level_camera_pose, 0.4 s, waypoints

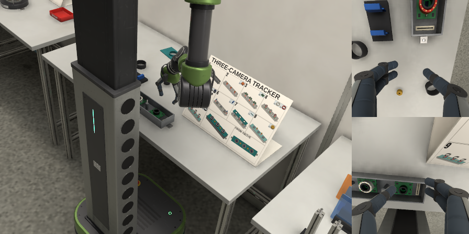R 47 1021 1385, 0 100 0, 83 0 -56, 59, tips 0 -38 145, 12 37 146, -12 38 147. L -248 1021 1677, 0 100 0, -79 0 -61, 52, tips 0 35 145, 12 -34 146, -12 -34 147. Base. Camera 1123, 5 63 77, 100 -8 0
R512755596500600500583500444059t500500500i500500500m500500500 L438755669500600500421500439052t500500500i500500500m500500500 B500500500

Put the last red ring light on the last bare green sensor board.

R523754633500600500574500433059m500501500
